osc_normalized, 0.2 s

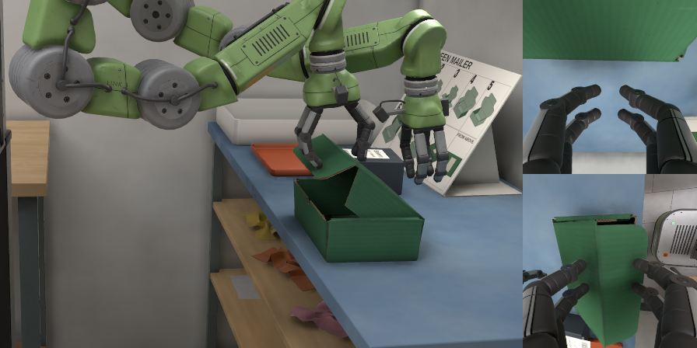R 507 -54 166, 17 1 -99, -98 -5 -17, 60, tips 19 -38 147, 18 38 146, -18 38 146, -18 -38 147. L 691 17 115, 14 1 -99, -4 100 0, 23, tips 19 20 146, 18 -20 146, -18 -20 147, -18 19 146. Base. Camera 162 -1470 531, 15 95 -27, 99 -14 5

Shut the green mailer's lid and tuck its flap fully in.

[0.003, 0.000, -0.002, 0.000, 0.000, 0.000, 0.04, 0.000, 0.000, 0.000, 0.000, 0.000, 0.000, 0.000, 0.000, 0.000, 0.000, 0.000, 0.000, -0.038, -0.003, -0.167, 0.000, 0.000, 0.000, 0.63, 0.000, 0.000, 0.000, 0.000, 0.000, 0.000, 0.000, 0.000, 0.000, 0.000, 0.000, 0.000, 0.000, 0.000, 0.000]
